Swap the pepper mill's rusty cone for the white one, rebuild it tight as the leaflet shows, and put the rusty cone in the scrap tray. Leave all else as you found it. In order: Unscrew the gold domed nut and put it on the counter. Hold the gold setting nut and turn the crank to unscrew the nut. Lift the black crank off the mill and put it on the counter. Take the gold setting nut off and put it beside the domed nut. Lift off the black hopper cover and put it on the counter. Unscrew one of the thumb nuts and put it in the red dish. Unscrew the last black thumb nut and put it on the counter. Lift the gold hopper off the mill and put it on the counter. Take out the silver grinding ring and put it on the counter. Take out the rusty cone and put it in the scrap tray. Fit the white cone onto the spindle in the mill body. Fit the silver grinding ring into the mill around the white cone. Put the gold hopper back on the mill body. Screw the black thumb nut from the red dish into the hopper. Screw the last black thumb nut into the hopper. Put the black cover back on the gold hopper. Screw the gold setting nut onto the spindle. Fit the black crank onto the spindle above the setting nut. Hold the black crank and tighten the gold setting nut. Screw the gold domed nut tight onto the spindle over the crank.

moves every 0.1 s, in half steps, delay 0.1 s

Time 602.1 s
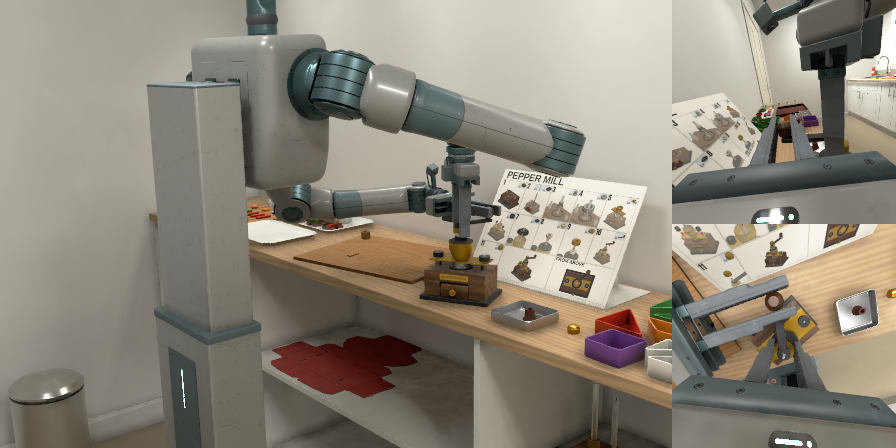C513 R571614711500600500510499400035e602552633 L592601715559500419419501441022e466601772

hold
hold
R497496502501502502500
hold
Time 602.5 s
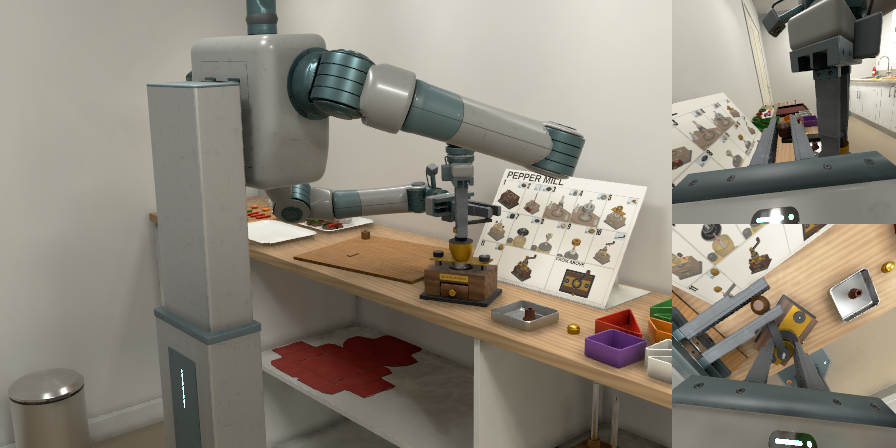C513 R571614711501600500493500400035e601553633 L591601715559500419419501441022e466600772

R497496502501500502500
hold
R497496502503500501514
R496496500503500501511
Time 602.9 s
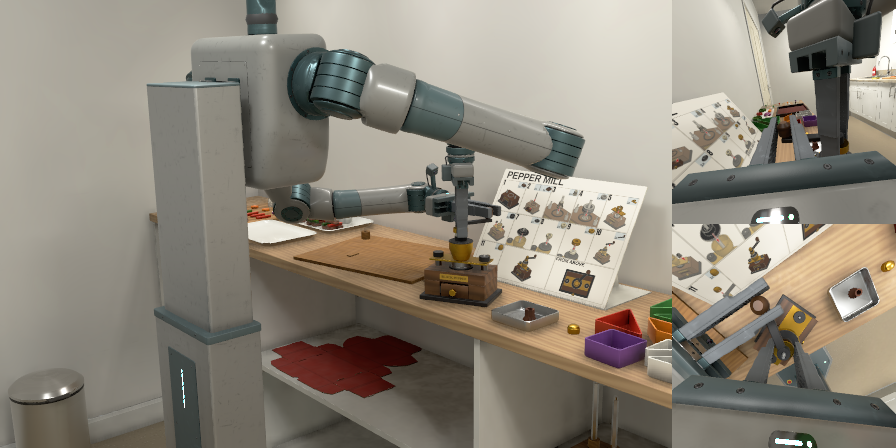C513 R571614711500600499493499400035e601553633 L591601715559500419419501441022e466600772

R497498499
hold
R499500498500480500500
R499498498500444500500
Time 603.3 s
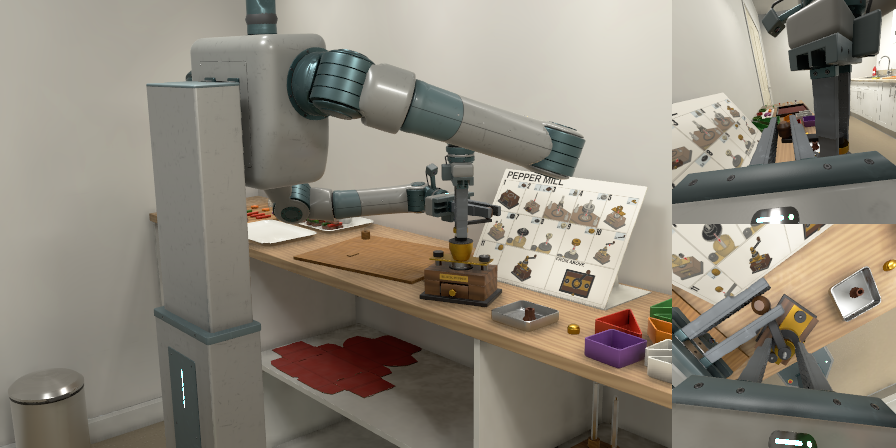C513 R570613711500600501493501400046e601553633 L591601715559500419419501441022e466601772

R497498499500410500500
R497498499500388500500
R497498499499380498500
R497498499499376498500
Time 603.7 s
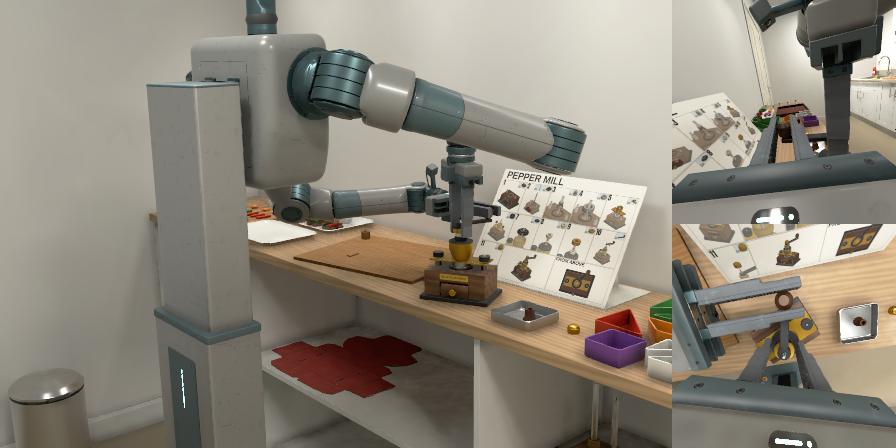C513 R570613711500600501538501408046e602551633 L591601715559500419419501441022e466601772

R497498499499396498500e508474507
R497498499500432500500
hold
hold
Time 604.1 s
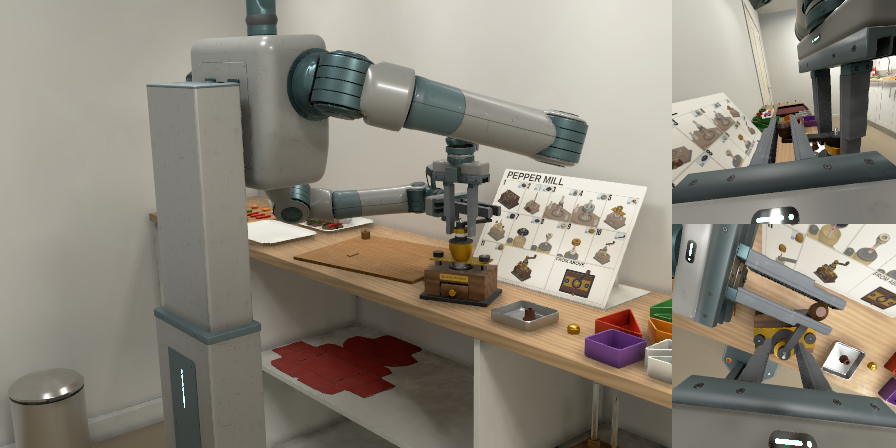C513 R570614711500600500579500439046e603548633 L591601715559500419419500441022e466601772

R499498498500496500500
hold
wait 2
R497498499500500500472
hold
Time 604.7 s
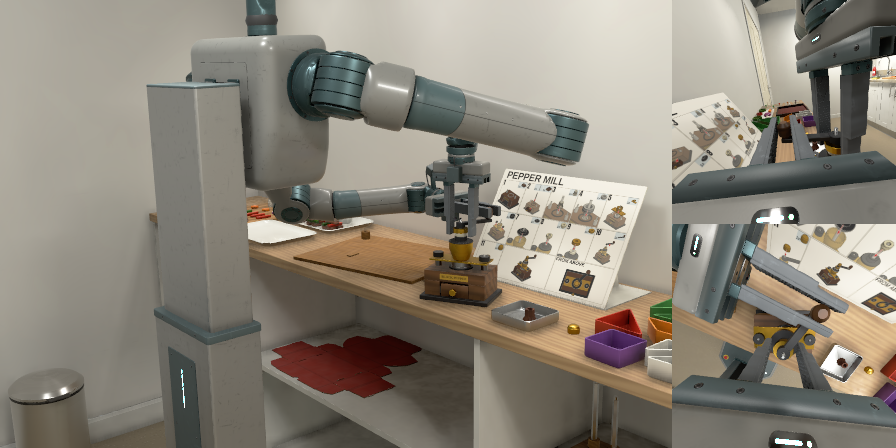C513 R570613711500600500581500441046e604547633 L591601715559500419419501441022e466601772

hold
hold
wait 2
R497498499500512500500
R497498499500520500500
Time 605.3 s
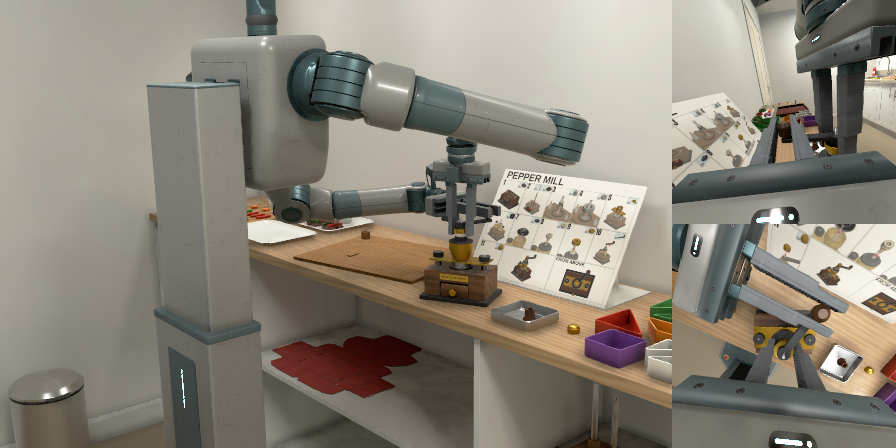C513 R570613711500600500581500441034e604547633 L591601715559500419419500441022e466601772

R497498499500520500500
hold
R497498499500506500500
hold
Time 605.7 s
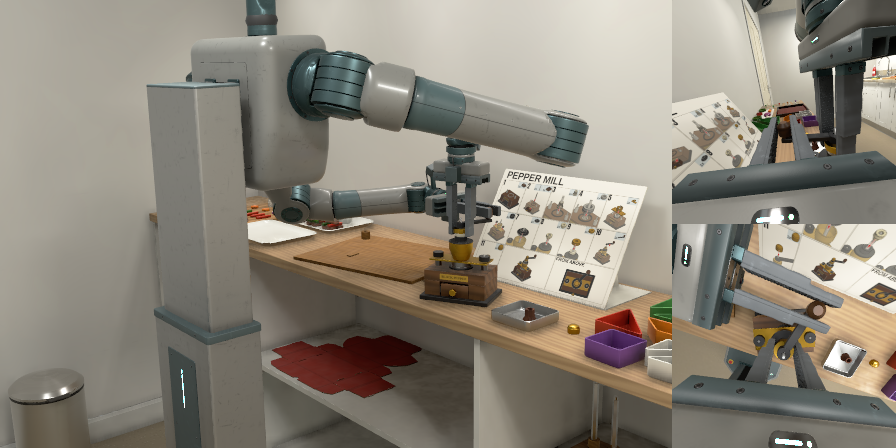C513 R570613711500600500575500434034e603548633 L591601715559500419419500441022e466601772

hold
hold
R498498501500512500500
R498498501500522500500
hold
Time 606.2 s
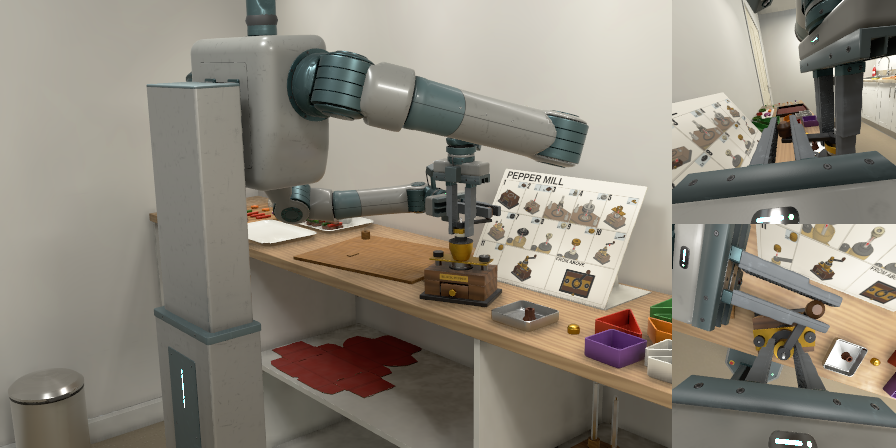C513 R570613711500600500573500432034e603548633 L591601715559500419419500441022e466601772

R497498499500514500500 L497498499
hold
hold
hold
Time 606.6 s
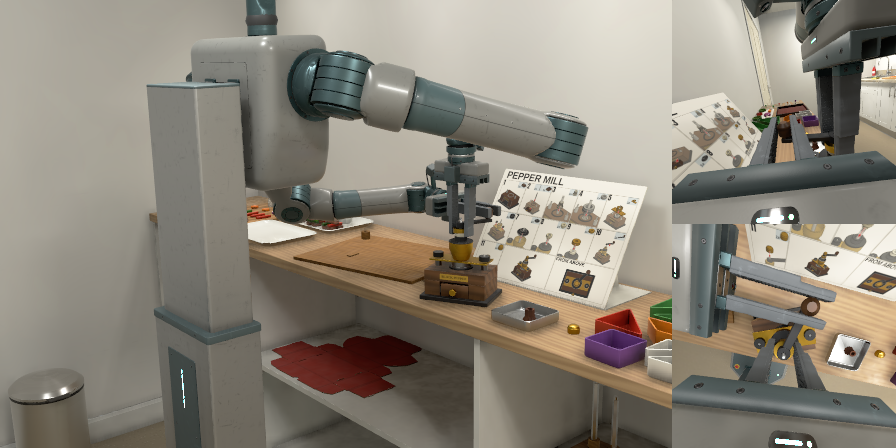C513 R570613711500600500567500426034e603548633 L591601715559500419419501441022e466601772

hold
R497498499500510500500
R497498499500520500500
R497498499500520500500
hold
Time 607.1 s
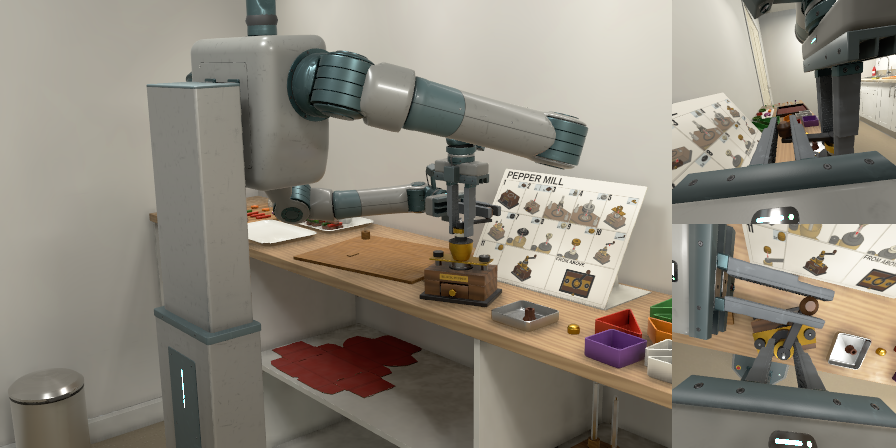C513 R570613711500600500565500424034e603549633 L591601715559500419419501441022e466601772

hold
hold
hold
R497498499500512500500
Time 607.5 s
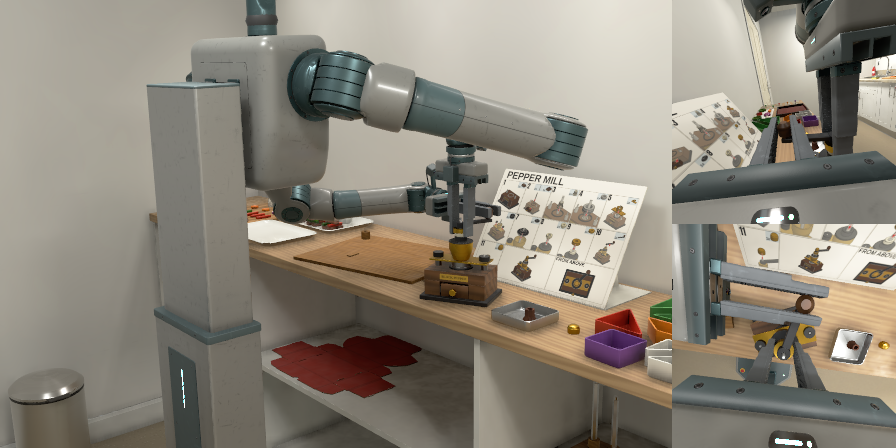C513 R570613711500600500560500420034e603549633 L591601715559500419419501441022e466601772

R497498499500522500500
R497498499500522500500
hold
hold
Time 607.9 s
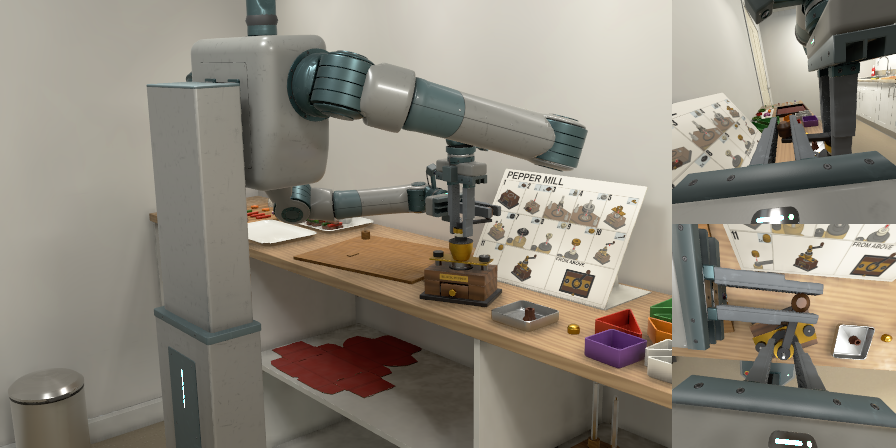C513 R570613711501600500554500416034e603550633 L591601715558500419419501442022e466601772

hold
hold
R496498500501512502500
R496498500501522502500
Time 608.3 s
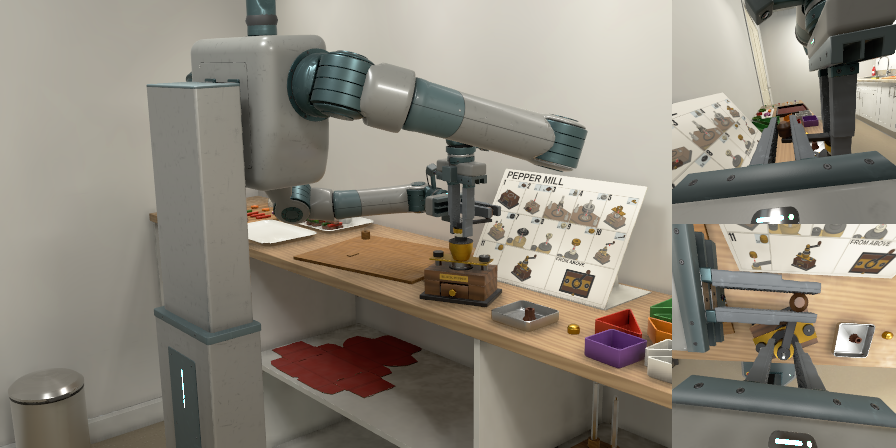C513 R571613711501600500552500414034e603550633 L591601715559500419419501441022e466601772

R496498500501522502500
hold
hold
hold
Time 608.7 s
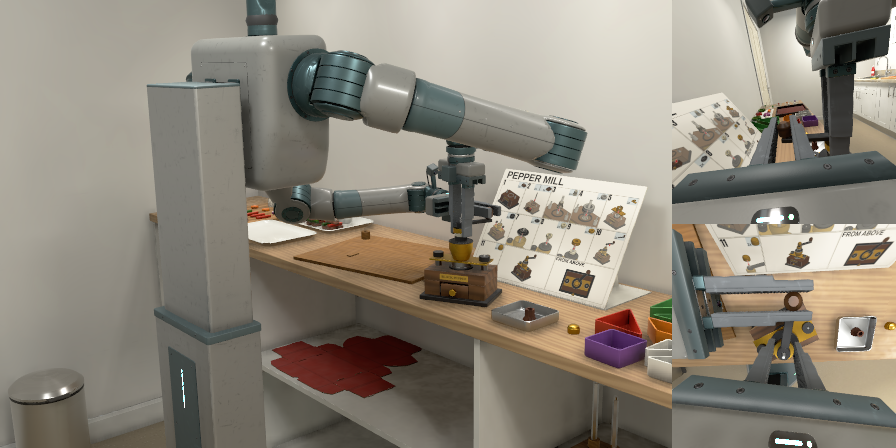C513 R571613711500600500544500410034e603550633 L591601715558500419419501442022e466601772

hold
R496498500500512500500
R496498500500522500500
R496498500500522500500
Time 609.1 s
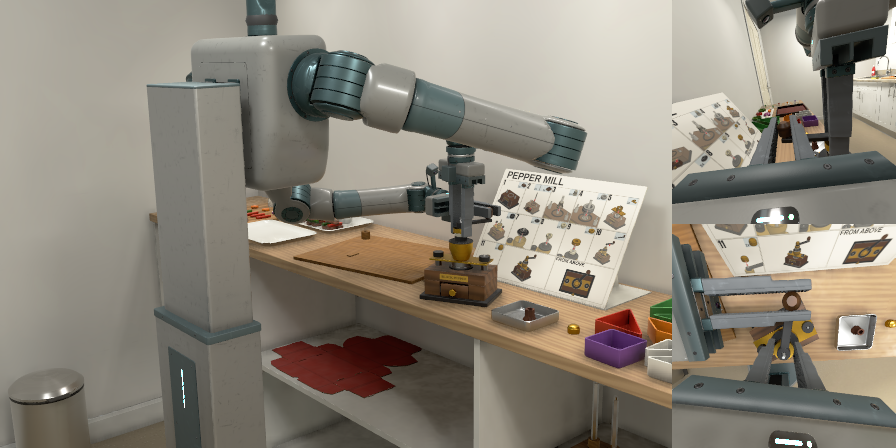C513 R570613711500600500541500409034e602551633 L591601715558500419419501442022e466601772

hold
hold
hold
hold
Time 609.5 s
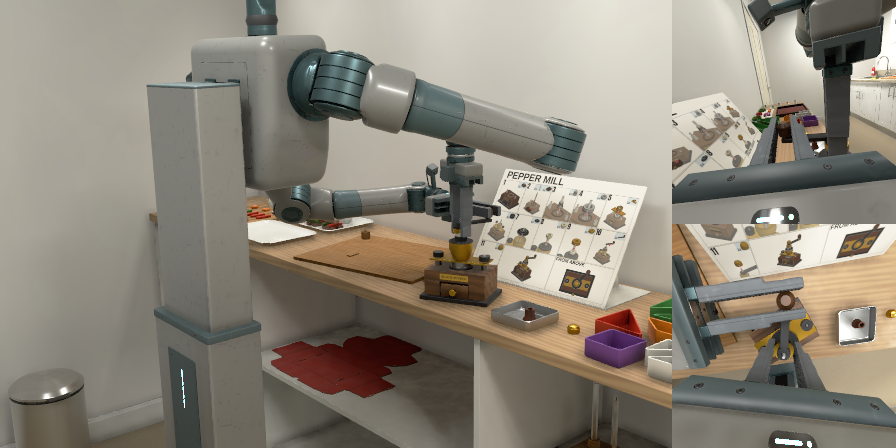C513 R570613711501600500533499406034e602551633 L591601715558500419419501442022e466601772

R496498500501512502500
R497498502501520502500
R497498502501520502500
hold
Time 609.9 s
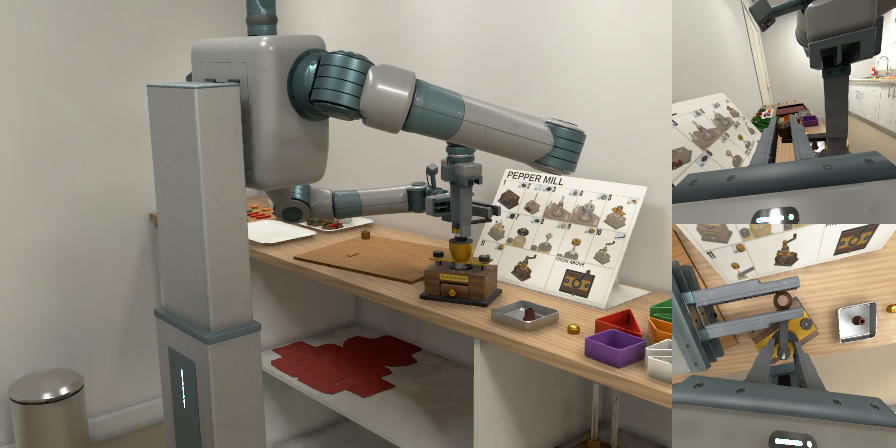C513 R570613711500600500529499404034e602552633 L591601715558500419419501442022e466601772

hold
hold
hold
R496498500502512499500
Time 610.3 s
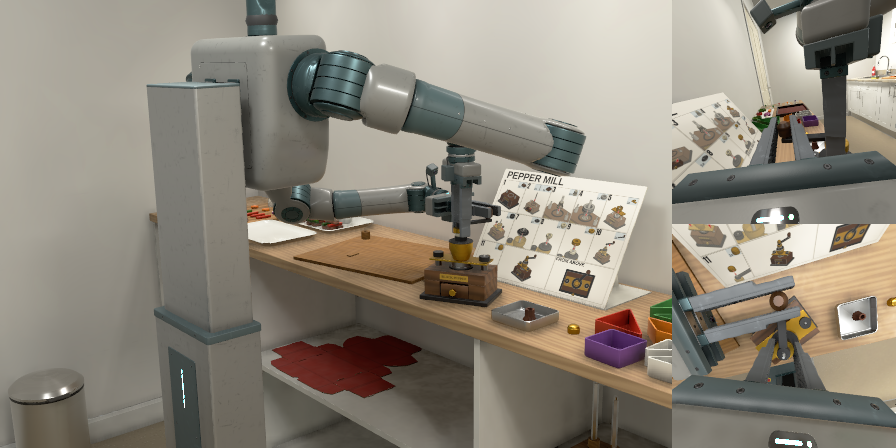C513 R571613711500600499523499403034e602552633 L591601715559500419419501441022e466601772

R496498500502520499500
R497498502502520499500
R497498502
hold
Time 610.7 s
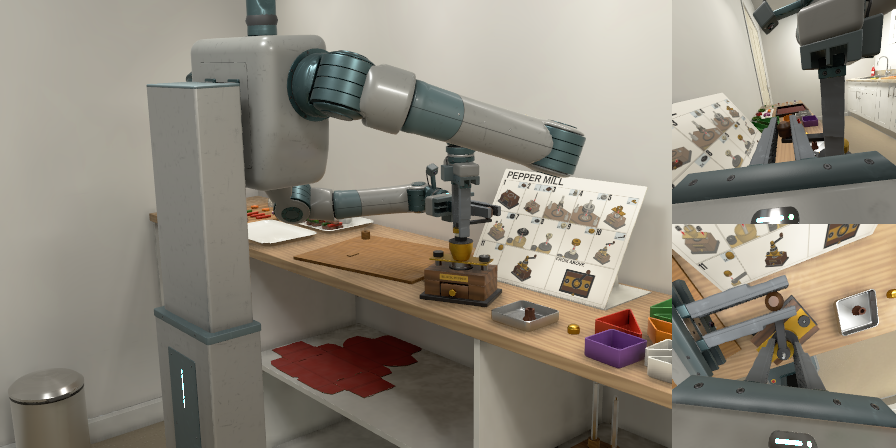C513 R570613711500600500515499401034e602553633 L591601715558500419419501442022e466601772

hold
hold
R497498502503512501500e500496500
R497498502503520501500
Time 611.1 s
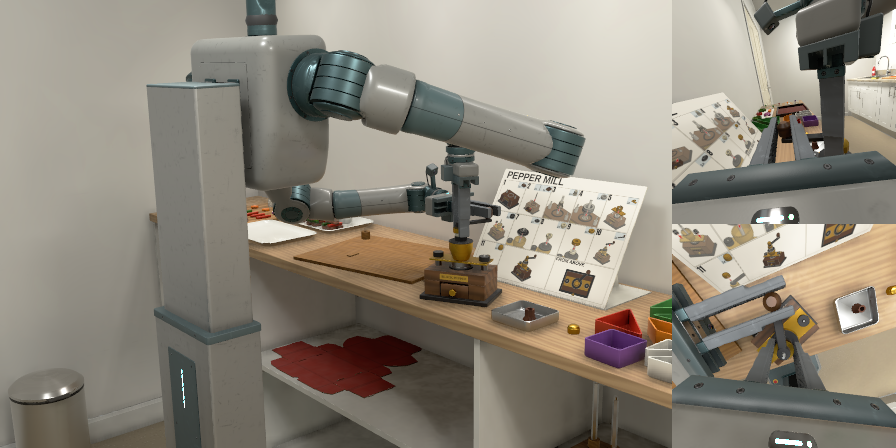C513 R571613711500600499513499401034e602553633 L591601715559500419419501441022e466601772

R497498502503520501500
hold
hold
hold
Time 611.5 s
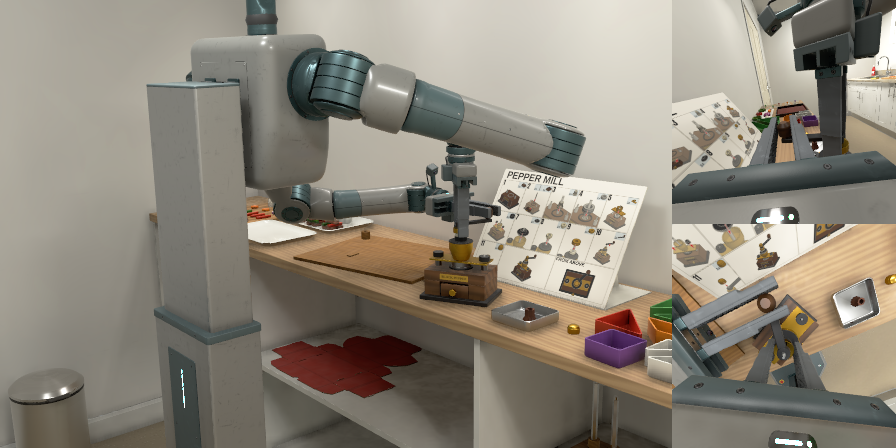C513 R571613711500600500504500400034e602552633 L591601715558500419419501442022e466601772

hold
R497498502500512500500
R497498502500522500500
hold
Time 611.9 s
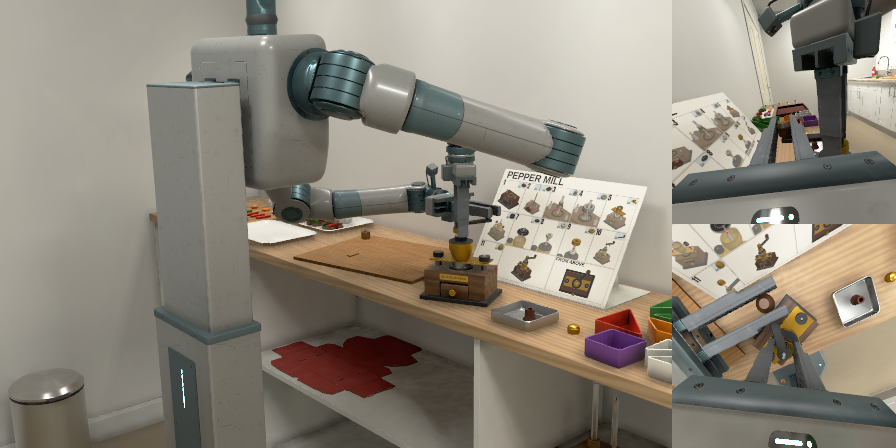C513 R571613711500600499501499400034e602553633 L591601715559500419419501441022e466601772

R497498502503514501500
hold
hold
hold
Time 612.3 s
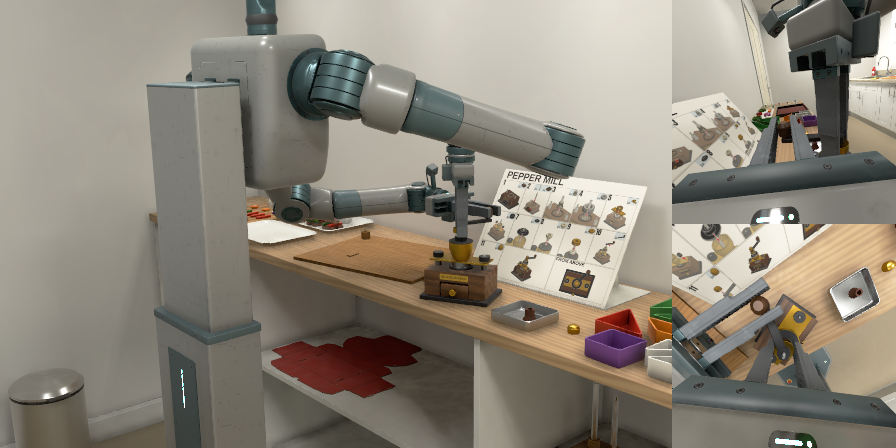C513 R571613711500600500493500400034e602553633 L591601715559500419419501441022e466601772

hold
R498498504500500500515
R498498504500500500507
hold
hold
